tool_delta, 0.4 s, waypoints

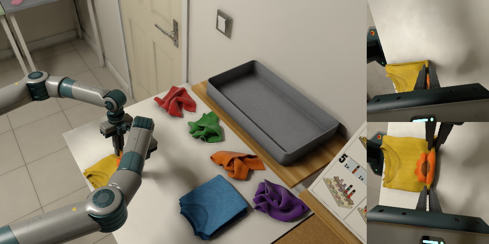R -183 1088 752, -16 99 -5, 76 15 64, 7. L -272 1086 852, -5 98 -18, 76 16 64, 8. Base. Camera 1115, 0 73 69, 100 0 0

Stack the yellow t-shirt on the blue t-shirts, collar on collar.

R514402373488501511498 L491421371490501513497 B500500500
